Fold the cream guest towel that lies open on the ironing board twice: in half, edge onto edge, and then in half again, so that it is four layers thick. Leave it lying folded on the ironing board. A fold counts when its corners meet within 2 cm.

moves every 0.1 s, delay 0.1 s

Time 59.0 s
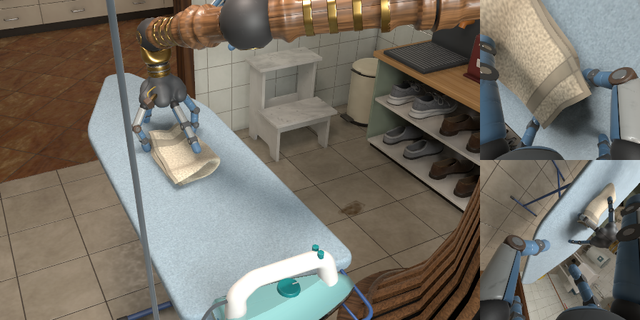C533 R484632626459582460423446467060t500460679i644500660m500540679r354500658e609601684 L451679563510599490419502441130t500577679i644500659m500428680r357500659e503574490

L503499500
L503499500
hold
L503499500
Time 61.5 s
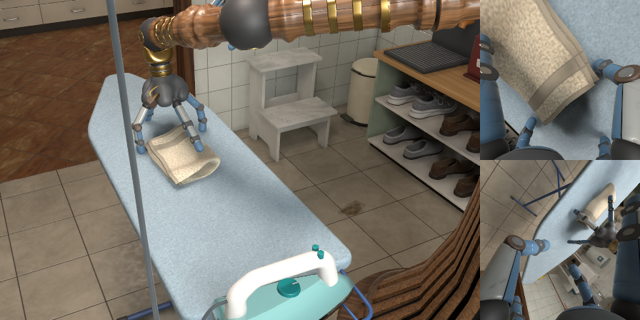C533 R484632626459582460423446467060t500460679i644500660m500540679r354500658e609601684 L452679564510599490419502441170t500595679i646500658m500406679r354500658e503574491

L498496497
L499494497
L499489497
L499482498
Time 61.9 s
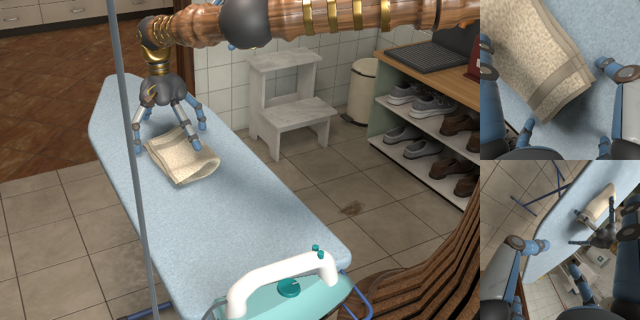C533 R484632626459582460423446467060t500460679i644500660m500540679r354500658e609601684 L451677563510599490419502441180t500600679i646500658m500400679r354500658e503572490

L500473498e499485499
L501465498e498481497
L505461494e497478492
L511462488
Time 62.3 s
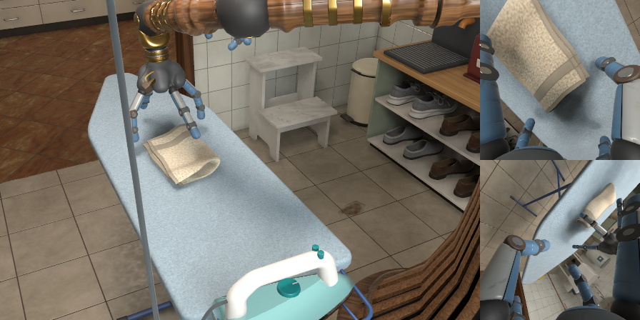C533 R484632626459582460423446467060t500460679i644500660m500540679r354500658e609601684 L451665562509599490419502441180t500600679i646500658m500400679r354500658e501563485

L518464480
L524466474
L527468469e501478461
L529471467e503478461
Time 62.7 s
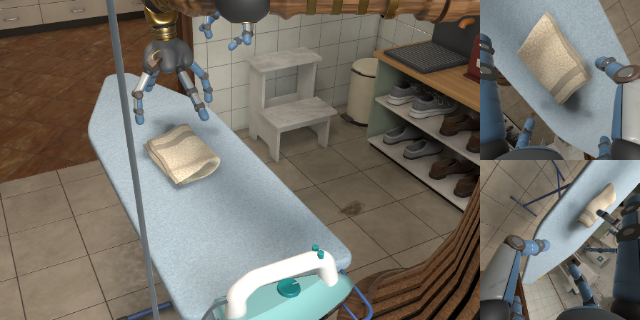C533 R484632626459582460423446467060t500460679i644500660m500540679r354500658e609601684 L459649554509599490419501441180t500600679i646500658m500400679r354500658e501552468

L529475465e505482461
L528478464e507482462
L528480462e509484461
L528482460e511487460
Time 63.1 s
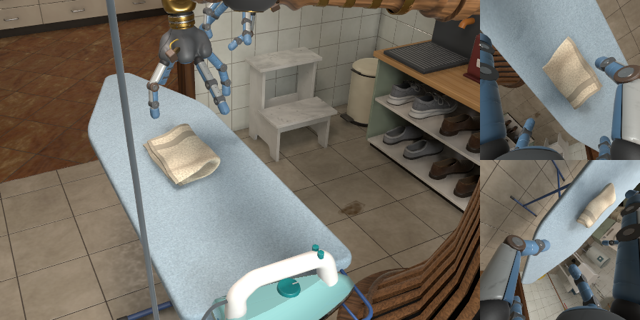C533 R484632625459582460423446467060t500460679i644500660m500540679r354500658e609601684 L471638539508599490419501441180t500600679i646500658m500400679r354500658e505542449

L528485459e513489460
L528487459e515489461
L528490458e517489461
L525493460e517492464
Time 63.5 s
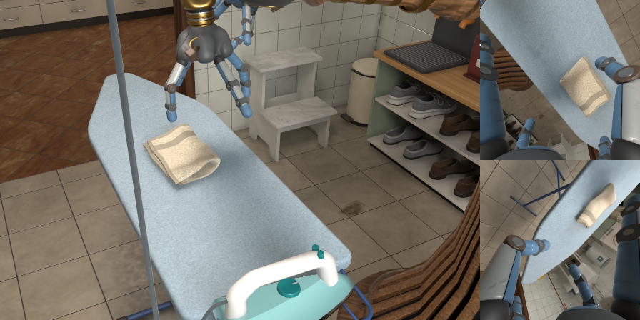C533 R484632625459582460423446467060t500460679i644500660m500540679r354500658e609602684 L484632521509599490419501441180t500600679i646500658m500400679r354500658e513535430

L516496475500500499500
hold
L500500500
hold
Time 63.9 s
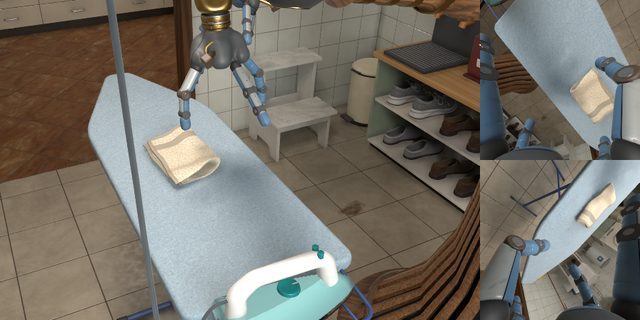C533 R484632625459582460423446467060t500460679i644500660m500540679r354500658e609601684 L489631512509599491419502441180t500600679i646500658m500400679r354500658e516534424

hold
hold
hold
hold
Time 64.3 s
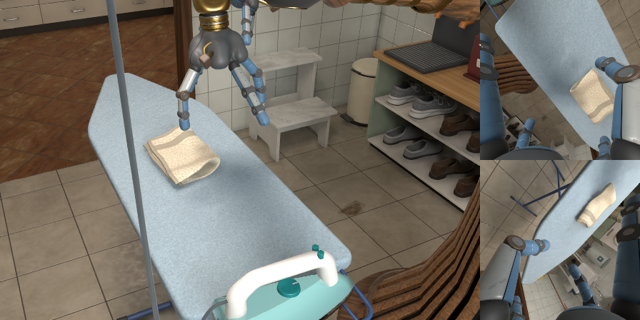C533 R484632625459582460423446467060t500460679i644500660m500540679r354500658e609601684 L489631513510599490419502441180t500600679i646500658m500400679r354500658e516534424

hold
hold
hold
hold
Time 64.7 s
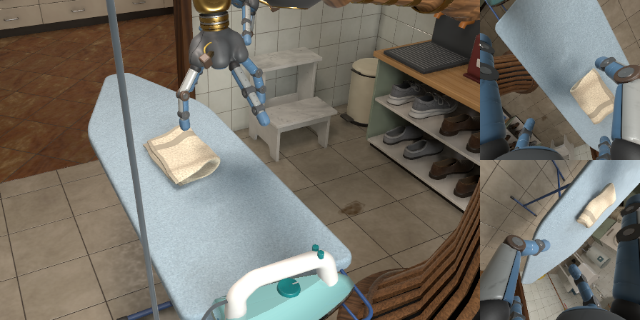C533 R484632625459582460423446467060t500460679i644500660m500540679r354500658e609601684 L489631513510599490419502441180t500600679i646500658m500400679r354500658e516534424

hold
hold
hold
hold
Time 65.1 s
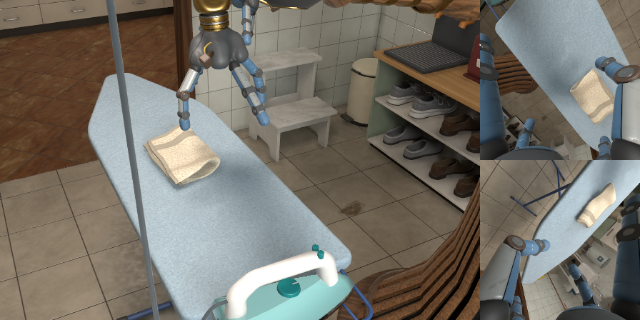C533 R484632625459582460423446467060t500460679i644500660m500540679r354500658e609601684 L489631513510599490419502441180t500600679i646500658m500400679r354500658e516534424

done
